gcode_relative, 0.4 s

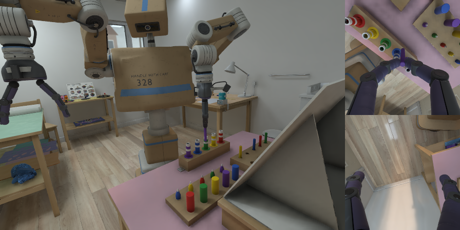R 398 -403 268, 0 0 -100, 0 100 0, 126, tips 0 -74 146, 0 74 147. L 393 109 172, 0 1 -100, 91 -41 -1, 4, tips 0 11 146, 0 -10 147. Base. Camera 940 -156 364, -94 25 -25, 27 96 -6

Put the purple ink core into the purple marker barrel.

T1 G91 G1 X-0.1 Y-0.8 Z-0.3 A0.1 B0.0 C0.0 S126.1
T2 G91 G1 X-11.0 Y-56.8 Z7.3 A0.0 B0.0 C0.0 S0.0
